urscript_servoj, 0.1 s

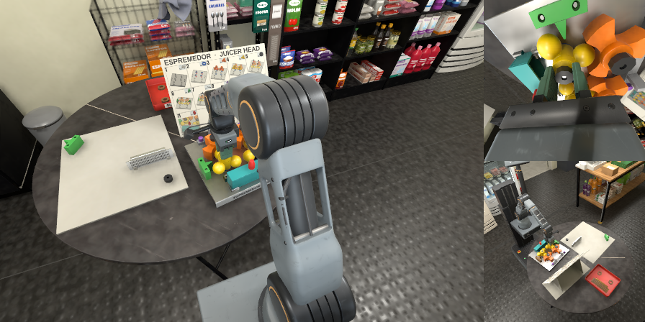R joints -2 27 98 0 55 88, 529 13 114, 0 0 -100, 100 7 0, 28. Torso joints 380. Base. Head -20 49. Camera 13 140 665, 62 -23 -75, -34 -94 0
servoj([-0.0272, 0.4686, 1.7164, -0.0006, 0.9569, 1.5313])
rq_move(179)
set_torso([0.380])
set_base([0.000, 0.000, 0.0000])
set_head([-0.3498, 0.8496])

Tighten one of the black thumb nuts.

servoj([-0.0271, 0.4706, 1.7167, -0.0004, 0.9551, 1.5728])
rq_move(254)
set_base([0.000, 0.000, 0.0001])
